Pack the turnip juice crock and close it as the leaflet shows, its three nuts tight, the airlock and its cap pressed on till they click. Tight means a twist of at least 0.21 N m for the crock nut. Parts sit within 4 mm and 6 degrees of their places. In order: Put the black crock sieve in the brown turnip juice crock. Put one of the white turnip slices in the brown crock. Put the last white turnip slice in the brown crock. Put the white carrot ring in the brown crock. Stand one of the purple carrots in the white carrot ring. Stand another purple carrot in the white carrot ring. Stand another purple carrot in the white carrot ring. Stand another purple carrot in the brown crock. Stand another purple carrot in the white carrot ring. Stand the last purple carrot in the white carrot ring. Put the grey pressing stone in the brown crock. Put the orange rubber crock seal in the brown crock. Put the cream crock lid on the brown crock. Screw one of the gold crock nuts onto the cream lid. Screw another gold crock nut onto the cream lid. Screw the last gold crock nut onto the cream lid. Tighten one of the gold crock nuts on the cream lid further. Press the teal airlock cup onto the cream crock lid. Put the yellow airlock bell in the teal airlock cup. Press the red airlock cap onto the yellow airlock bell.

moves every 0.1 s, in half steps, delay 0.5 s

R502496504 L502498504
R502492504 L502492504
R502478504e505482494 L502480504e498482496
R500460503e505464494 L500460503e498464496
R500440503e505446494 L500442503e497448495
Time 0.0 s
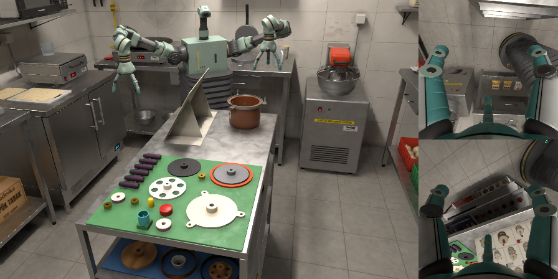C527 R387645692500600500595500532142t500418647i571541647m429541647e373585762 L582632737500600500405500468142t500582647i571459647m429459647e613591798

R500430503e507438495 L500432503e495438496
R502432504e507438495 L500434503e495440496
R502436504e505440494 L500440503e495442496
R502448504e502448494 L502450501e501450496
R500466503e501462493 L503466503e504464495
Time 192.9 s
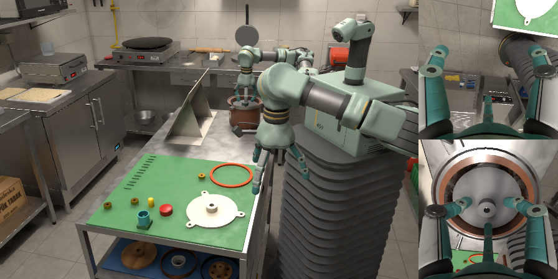C527 R544656668499600500582501442072t500455647i537522647m462522647e615605667 L537615430500600500461500592142t500582647i571459647m429459647e600575403

R455494359e377520502
R455500359e366522496
R458498359e358518487
R462498357e348520476
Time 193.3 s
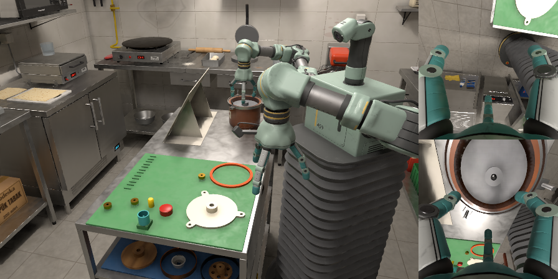C527 R539647652499600501582501443107t500438647i553530647m447530647e608602668 L538615430500600500461500592142t500582647i571459647m429459647e600574403

R464496354
R466494353
R467494354498500499500
R471494352
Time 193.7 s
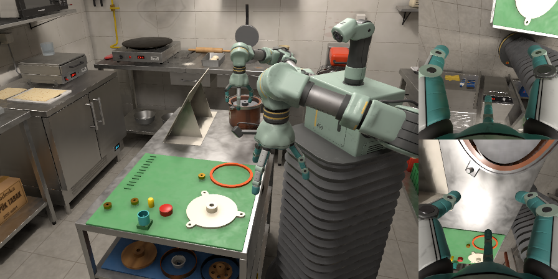C527 R531646629499600501582501442107t500438647i553531646m447531647e590605669 L537615430500600500461500592142t500582647i571459647m429459647e600574403

R477496354
R483496354
R486498354
R488502351
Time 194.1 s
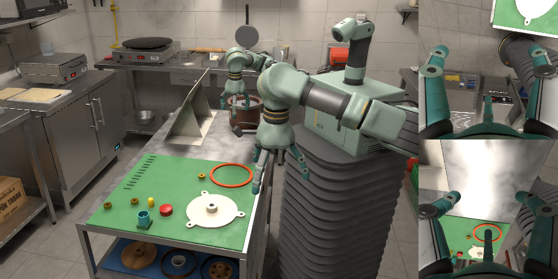C527 R525646605499600501582501442107t500438647i553531646m447531647e565607663 L537615430500600500461500592142t500582647i571459647m429459647e600574403

R488512351
R491524353
R492542362
R495564374
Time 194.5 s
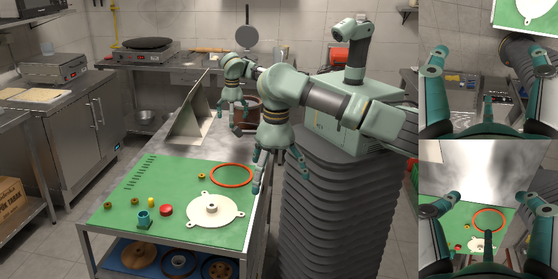C527 R521646582500600501582501442107t500438647i553531646m447531647e539609648 L537615430500600500461500592142t500582647i571459647m429459647e600574403

R497586397
R501602423
R504600454
R505582478
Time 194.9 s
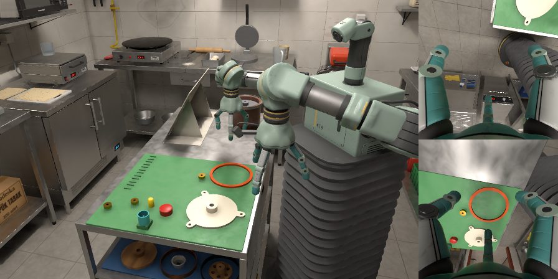C527 R519648557500600501582501442107t500438647i553531646m447531647e519611626 L537615429500600500461500592142t500582647i571459647m429459647e601574403

R504554493
R501528498
hold
hold
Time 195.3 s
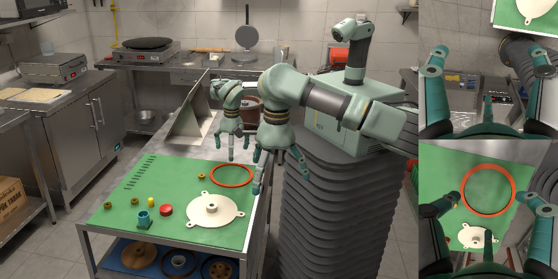C527 R518663540500600501582501442107t500438647i553531646m447531647e511620608 L538615429500600500461500592142t500582647i571459647m429459647e601574403

hold
hold
hold
hold
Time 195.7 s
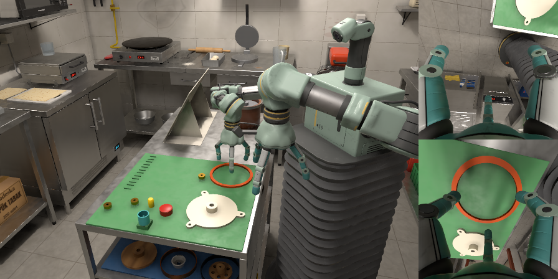C527 R519672538500600500582500442107t500438647i553531646m447531647e512627606 L538615429500600500461500592142t500582647i571459647m429459647e601574403

R503498503
R502498504
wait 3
R500518503
R499540502
R499560502498500499500
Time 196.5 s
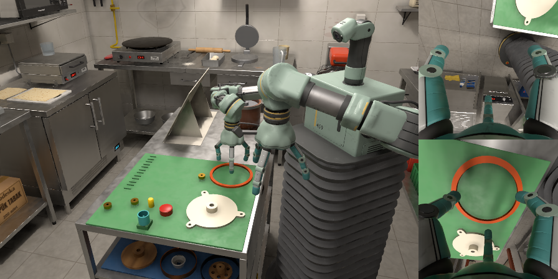C527 R518672538500600500582500442107t500438647i553531646m447531647e512628607 L538615429500600500461500592142t500582647i571459647m429459647e601574403

R499564502
R499554502
R499540502t500497500i503502500m497502500
R500522500t500491500i509505500m491505500
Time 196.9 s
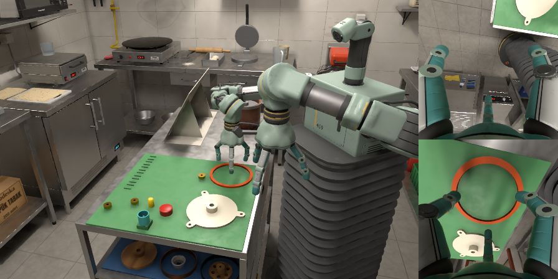C527 R518674539500600500582500442107t500438647i553531646m447531647e512628607 L538615429500600500461500592142t500582647i571459647m429459647e601574403

Rt500491500
hold
Ri503502500
Rt500497499i504503499m497502499
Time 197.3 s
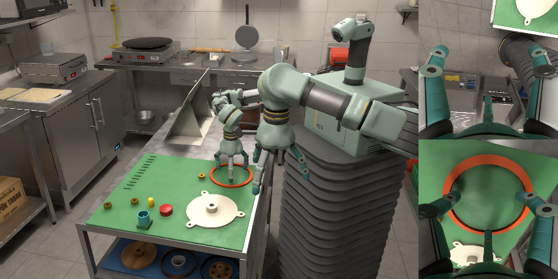C527 R518684539501600500582499442107t500438647i553531646m447531647e514634608 L537615429500600500461500592142t500582647i571459647m429459647e601574403

Rt500496499m496503499
Ri505504499
Rt500495499m495503499
R504500501500500500500i506504499m495504499
Rt500494499m494504499
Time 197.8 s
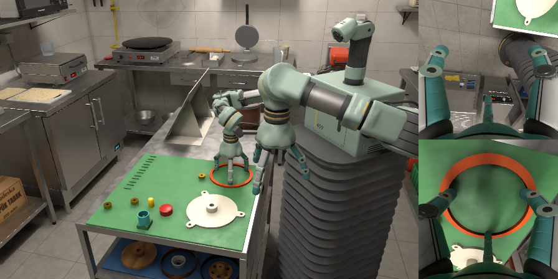C527 R517685539500600500582500442121t500431647i559534647m441534647e515636609 L538615429500600500461500592142t500582647i571459647m429459647e601574403

Ri507505498m494504498
Rt500493499m493505498
R503502503i508506498
hold
Rt500492498i509507497m492506497
Rm491506497
Rt500491498i510507497
Rm490507497
Rt500490497i511508496
Rt500489497m490507496
R503490503t500488497m489508496
R503466503i512509496
R504432508t500487497m488508496
R504398517i513510495
R509380533m487508496
R512374551m487509495
R518382572t500486496i514510494m486509495
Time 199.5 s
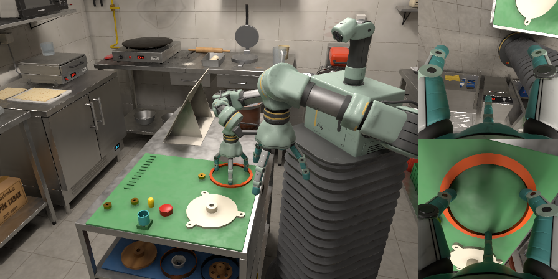C527 R518685539500600500582500442122t500431647i560534647m441534647e514636608 L538615429500600500461500592142t500582647i571459647m429459647e601574403

R522394590i515511494
R525410606m485509495
R527426618m485510494
R531440626t500485496i516512494m484510494
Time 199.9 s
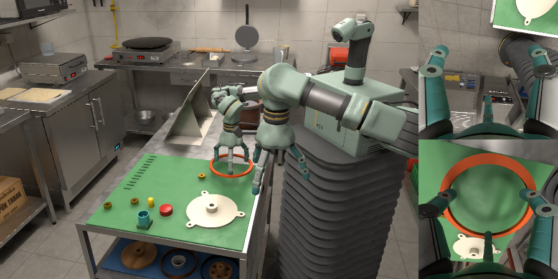C527 R518672541500600500582500442122t500431647i560534648m441534647e513627610 L537615429500600500461500592142t500582647i571459647m429459647e601574403

R531454629i516512493
R531464632i517512493m483510494
R532474635t500484495m482510493
R535480637
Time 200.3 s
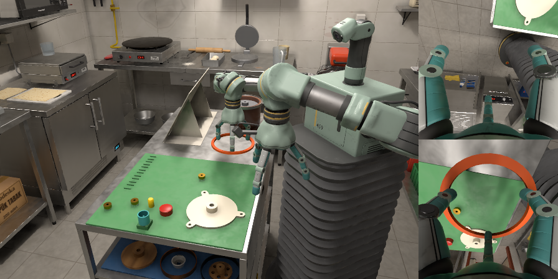C527 R520654554500600499582500442122t500431647i560534647m441534647e517616622 L538615429500600500461500592142t500582647i571459647m429459647e601574403

R535486637i518513492m482511493
R533490636m481511493
R530496633t500483495i519513492m481511492
R531498632i519513492m480511492
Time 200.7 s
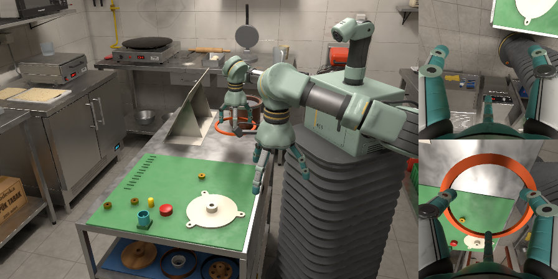C527 R524646575500600499582500442122t500431647i560534647m441535647e532610642 L538615430500600500461500592142t500582647i571459647m429459647e601574403

R531498632i520513491
R532498635i520514491m479511492e641488527
R532500635i521514491m479511491
R532500635
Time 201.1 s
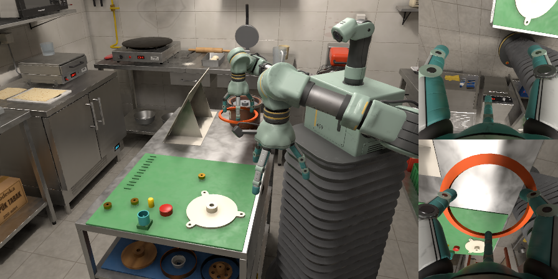C527 R529644598500600499582499442122t500431647i560535647m441535647e556607659 L538615430500600500461500592142t500582647i571459647m429459647e601574403

R532498635i522514491m478512491
R532496635i522514490
R535496634t500482495i523515490m477512491
R537500631e570482490
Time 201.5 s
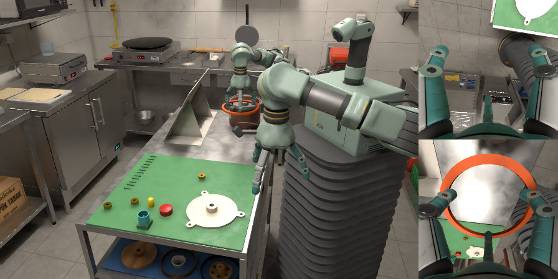C527 R533644620501600499582499442122t500431647i559535647m441535647e582605668 L537615430500600500461500592142t500582647i571459647m429459647e600574403

R536502623i524515489m476512490
R530506602t500482494
R520510571i525515489
R511512540t500481494m475512489
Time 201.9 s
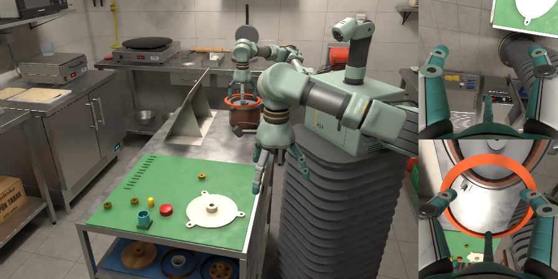C527 R538644643501600499582499442122t500431647i559535647m441535647e601602669 L538615430500600500461500592142t500582647i571459647m429459647e600574403

Ri526515488
hold
Rt500482495i527515488m474512489
Rm474512488
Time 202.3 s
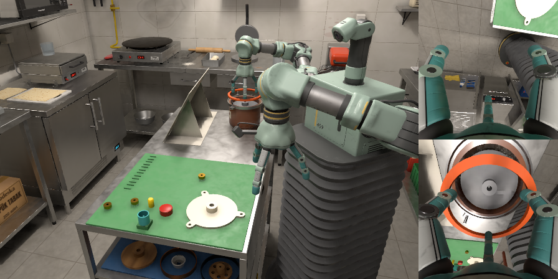C527 R543645664500600499582499442122t500432647i559535647m440535647e612599667 L538615430500600500461500592142t500582647i571459647m429459647e600574403

Ri528516487m473512488
hold
Rm472512488
Ri529516486
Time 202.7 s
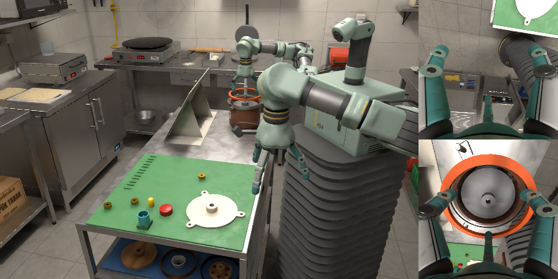C527 R544647669500600500582499442122t500432646i559535647m440535647e613599667 L537615430500600500461500592142t500582647i571459647m429459647e600574403

R504496495m471513487
Ri530516486
Rt500483496
Ri531517485m470513486
hold
Rm469512486
R503500500i532517484
R502512501t500482495m468512486
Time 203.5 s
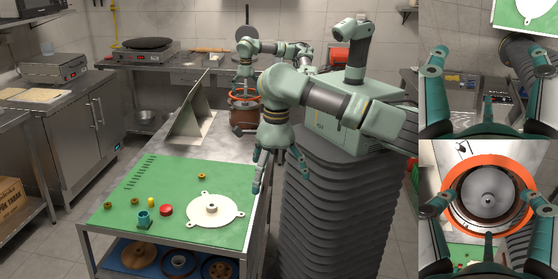C527 R544647669500600500582500442122t500432646i559535647m441535647e613599667 L537615430500600500461500592142t500582647i571459647m429459647e600574403

R502526501502500501500m468512485
R500534503i533517483
R502536501m467512485
R502530501i534517483
R503524500i534517482m466512484
Rt500481495i535517482
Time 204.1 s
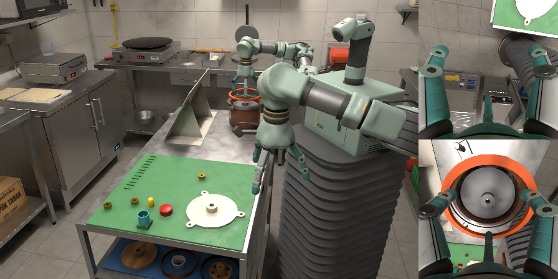C527 R544647669500600500582500442122t500432647i559535647m441536647e613599667 L537615430500600500461500592142t500582647i571459647m429459647e600574403

hold
R503500500t500481494i536517481m465512483
hold
R503498500
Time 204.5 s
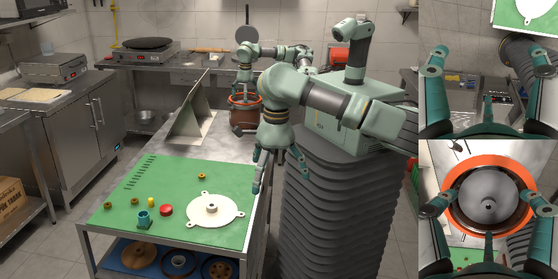C527 R543653669500600500582500442122t500432647i559535647m440536647e614602667 L537615430500600500461500592142t500582647i571459647m429459647e600574403

Rm464512483
Rt500499500i508502497m493501497
R503496500t500502500i501499499m500498499
Rt500503500i498498499m502498499e499510502
R503494500t500504500i497497500m504497500
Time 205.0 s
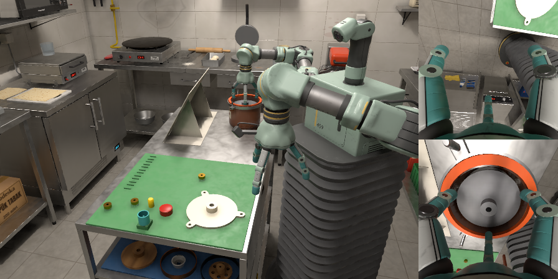C527 R543655669500600500582500442122t500432646i559535647m440536647e614603667 L537615430500600500461500592142t500582647i571459647m429459647e600574403

R502482494t500510500i489494500m512494500
R499460489t500505500i489493500m512493500
R494442464t500495500i490494500m511493500
R483438426i489494500m511493500
R475450392i489494500m511494500
R467468370t500502500i498499500m501499500e433506509
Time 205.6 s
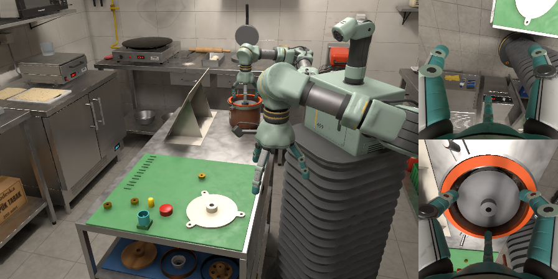C527 R543655669500600500582500442115t500436646i557533646m443533646e614604667 L537615430500600500461500592142t500582647i571459647m429459647e600574403

R465484363t500520500i486492498m515492498e414520510
R463496359t500510500i497498500m503498500
R463502356t500512499i497498500m503499500
R464506354t500511500
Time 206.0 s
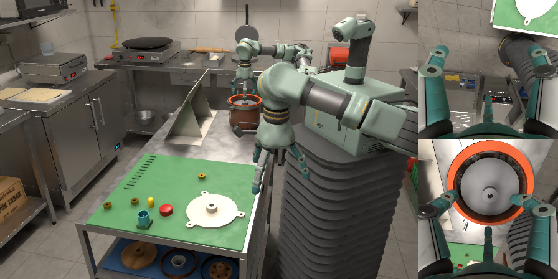C527 R542647662500600501582501442094t500433647i543525646m458524646e612601667 L538615430500600500461500592142t500582647i571459647m429459647e600574403

R464506354t500512500m499501501
R466506356t500508499i488493498m511493498
R466506356t500517496i476486492m524486492
R465508357t500501500i503501500m497501500
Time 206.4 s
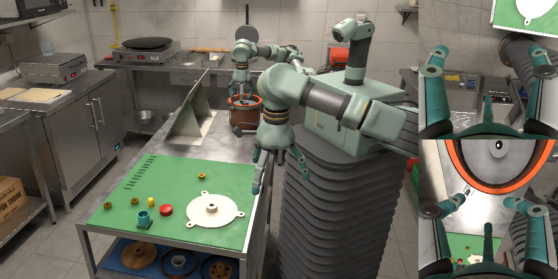C527 R536645640500600501582501442072t500446647i534520646m467519646e600602669 L537615430500600500461500592142t500582647i571459647m429459647e600575403

R463508359
R462506357
R462504357m494504501e343512405 Le496500502
R465504357i502502501
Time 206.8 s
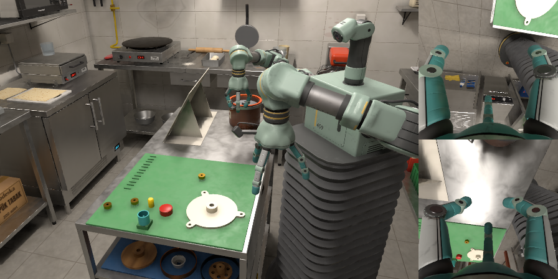C527 R530646616500600501582501442057t500459646i529517645m471517645e578606667 L537615430500600500461500592142t500582647i571459647m429459647e600574403

R467506357
R469510358
R469512358
R466512361
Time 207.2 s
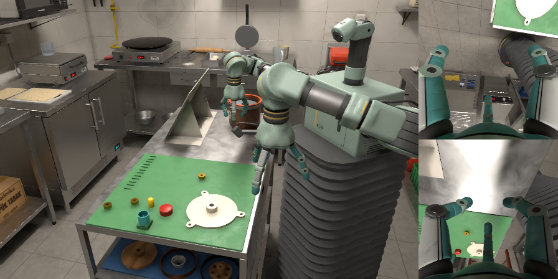C527 R523648593500600501582501442064t500460646i534519646m466520646e551609657 L537615430500600500461500592142t500582647i571459647m429459647e600574403

R466512361
R465514360
R465514360
R463514359
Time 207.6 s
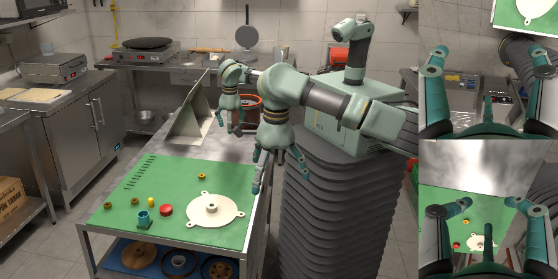C527 R518649569500600501582500442066t500459646i536521647m465520646e528610638 L537615429500600500461500592142t500582647i571459647m429459647e601574403

R466512358
R466514358
R468514360
R466516361
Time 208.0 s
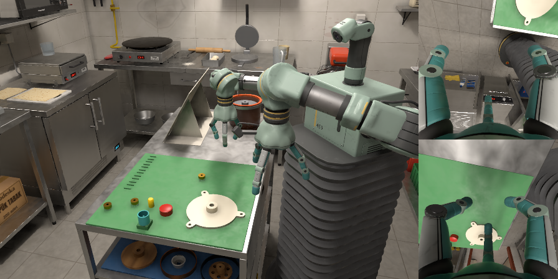C527 R512652546500600501582500442066t500459646i536521647m465520646e514612616 L537615429500600500461500592142t500582647i571459647m429459647e601574403

R465520363
R464524361
R464532367
R467540377
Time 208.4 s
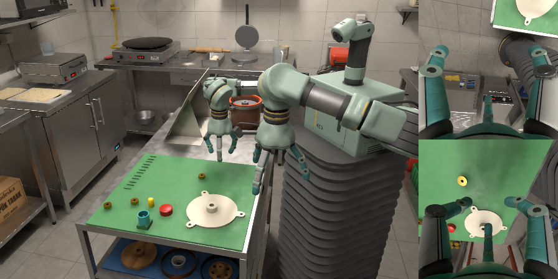C527 R506655522501600501582500442066t500459646i536521647m465520646e507613593 L538615429500600500461500592142t500582647i571459647m429459647e601574403

R477546406
R487548443
R495540478
hold
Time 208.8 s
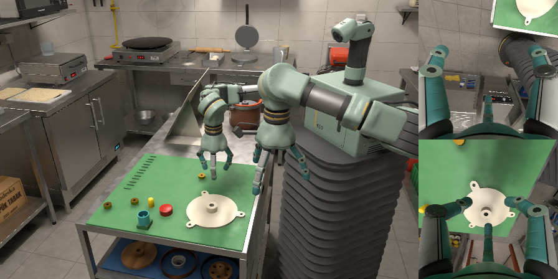C527 R500658499501600501582500442066t500459646i536521647m465520646e506613570 L538615429500600500461500592142t500582647i571459647m429459647e601574403

hold
R502500504
hold
hold
